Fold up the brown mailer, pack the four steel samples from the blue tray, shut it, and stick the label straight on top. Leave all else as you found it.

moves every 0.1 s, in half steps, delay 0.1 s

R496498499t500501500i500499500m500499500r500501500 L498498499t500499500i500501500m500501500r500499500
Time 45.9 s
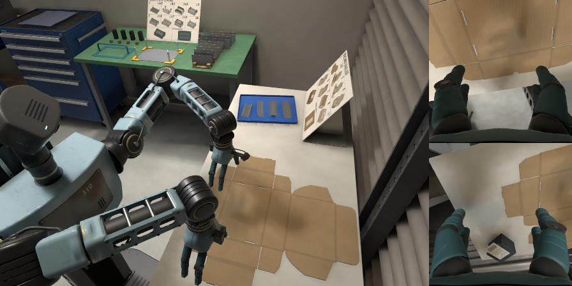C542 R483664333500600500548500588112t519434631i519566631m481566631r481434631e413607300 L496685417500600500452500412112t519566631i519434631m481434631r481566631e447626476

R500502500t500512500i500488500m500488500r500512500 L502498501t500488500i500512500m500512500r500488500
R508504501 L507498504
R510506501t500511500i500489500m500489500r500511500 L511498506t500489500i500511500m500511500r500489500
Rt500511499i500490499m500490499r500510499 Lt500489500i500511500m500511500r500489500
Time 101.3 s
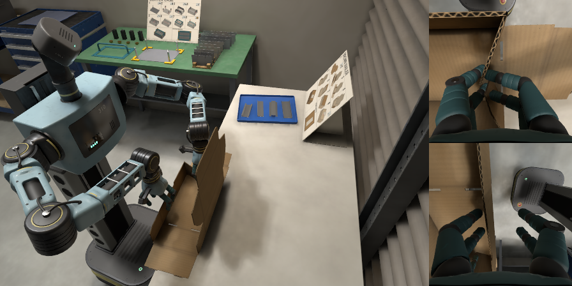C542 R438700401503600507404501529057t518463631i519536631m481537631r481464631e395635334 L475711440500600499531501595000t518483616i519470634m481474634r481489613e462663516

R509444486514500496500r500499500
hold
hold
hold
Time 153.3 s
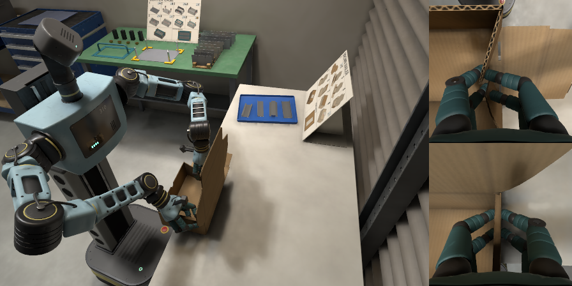C542 R468707378562576483474500403002t519488628i519506627m481506627r481487627e393629333 L476710440499600500531500595000t519483615i519469634m481474634r481489613e462663515

hold
Rt500524487i500469477m500469477r500528483
R499500502t500518491i500476485m500476484r500521489
Rt500513494i500484491m500483491r500513494
R499502502t500509497i500489495m500489495r500508497
R499500504t500507498i500492497m500492497r500505499
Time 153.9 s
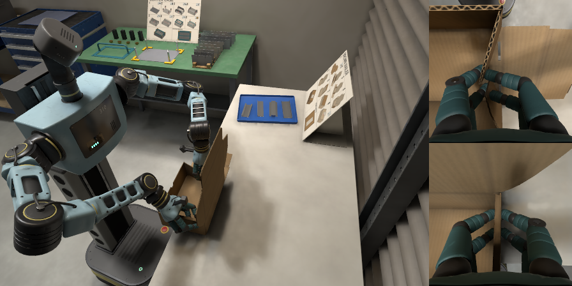C542 R468707378562576483474500403003t519488629i519507628m481506628r481487627e393630333 L476710440500600500530500595000t519483615i519469634m481474634r481489613e462663515

R499500504t500506498i500494497m500494497r500502499
R499502504t500505498i500496498m500496498r500501499
R499504504t500504499i500497499m500497499r500500499
R497506501i500498499m500497499r500499500
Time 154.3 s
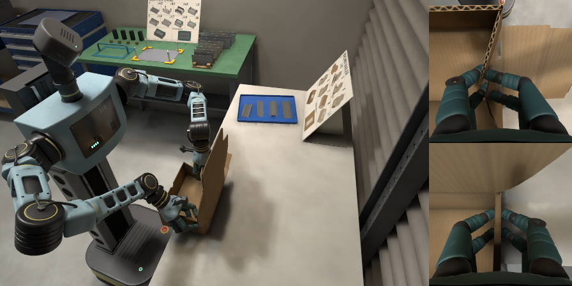C542 R468708379562576483474500403005t519487629i519508629m481507628r481485627e394630333 L476710440499600500530500595000t519483615i519469634m481474634r481489613e462663515

R497508501t500503499m500498499r500499501
R497510501i500498499r500499501
R497512501r500498501
R497512501t500502499r500498501
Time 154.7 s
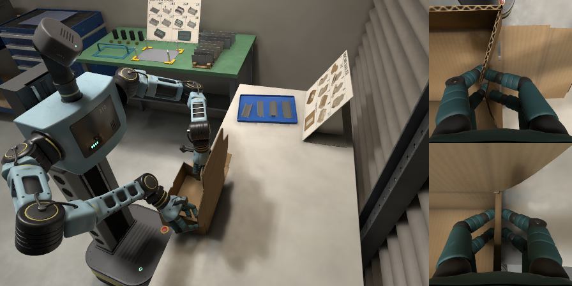C542 R468708379563576483474500403005t519487629i519509629m481508629r481484628e394631333 L476710441499600500530500595000t519483615i519469634m481474634r481489613e462663515

R497512501
R497512501i500498499
R497512501
R499512502
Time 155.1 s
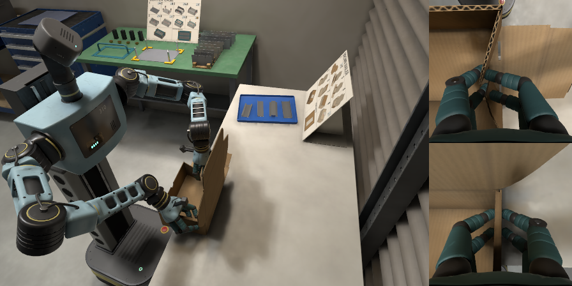C542 R468710379563576483474500403006t519487629i519509629m481508628r481483629e394631333 L476710441499600500530500595000t519483615i519469634m481474634r481489613e462663515

R499510502t500504499i500496499m500496499r500501500
R499508502
hold
hold
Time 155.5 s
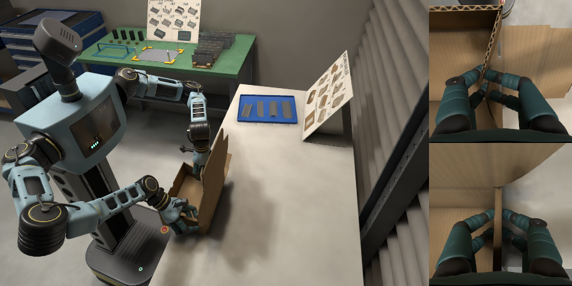C542 R468710379563576483474500403005t519487629i519509629m481508629r481483629e395632334 L476710441499600500530500595000t519483615i519469634m481474634r481489613e462663515

R497508501
R498510499
R498512499
R500512500
R499512502
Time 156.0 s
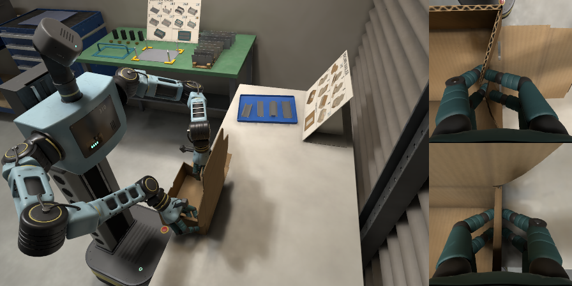C542 R468711379563576483474500403005t519487629i519509629m481508629r481483629e395632334 L476710441499600500530500595000t519483615i519469634m481474634r481489613e462663515

R499512502
hold
hold
hold
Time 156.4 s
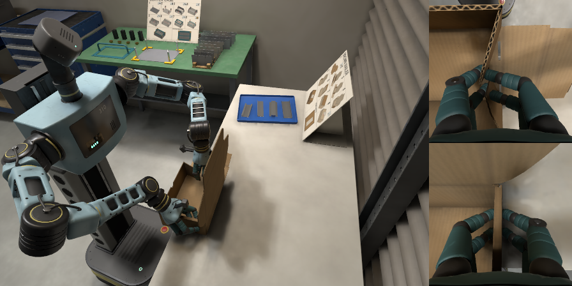C542 R468712379563576483474500403005t519487629i519509629m481508629r481483629e395633334 L476710441499600500530500595000t519483615i519469634m481475634r481489613e462663515

hold
R497508501501500498500
R497508501499500496500
Re505500504
R497508501499500496500
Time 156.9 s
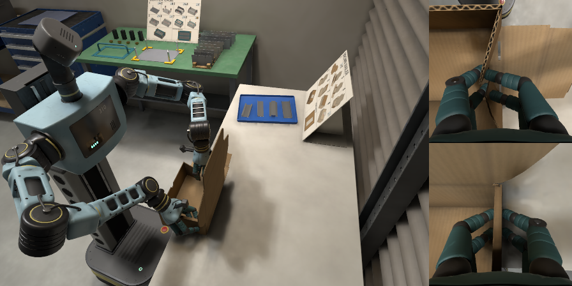C542 R468712379563576483474500403005t519487629i519509629m481508629r481483629e395633334 L476710441499600500530500595000t519483615i519469634m481475634r481489613e462663515

R497506501499500496500
R497506501498500493500
hold
R497508501498500493500
